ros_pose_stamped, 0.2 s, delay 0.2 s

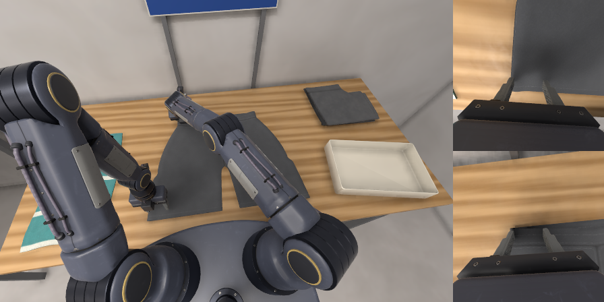R 712 98 32, 44 -1 -90, -1 -100 1, 60. L 292 216 33, -11 0 -99, -1 -100 1, 60. Base. Head -8 58. Camera 42 -8 778, 52 -7 -85, -14 -99 0
right_pose: {position: {x: 0.7117, y: 0.0977, z: 0.0325}, orientation: {x: 0.974, y: -0.005, z: 0.225, w: 0.004}}
right_gripper: {position: 0.0601}
left_pose: {position: {x: 0.2921, y: 0.2161, z: 0.0329}, orientation: {x: 0.999, y: -0.004, z: -0.053, w: 0.002}}
left_gripper: {position: 0.0602}
base: {forward: 0.0000, left: 0.0000, turn_left: 0.000}
head: {pan: -0.139, tilt: 1.012}

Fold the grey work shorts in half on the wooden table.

right_pose: {position: {x: 0.7113, y: 0.0979, z: 0.0214}, orientation: {x: 0.974, y: -0.005, z: 0.226, w: 0.004}}
left_pose: {position: {x: 0.2923, y: 0.2141, z: 0.0239}, orientation: {x: 0.999, y: -0.004, z: -0.052, w: 0.003}}
base: {forward: 0.0001, left: 0.0001, turn_left: 0.000}
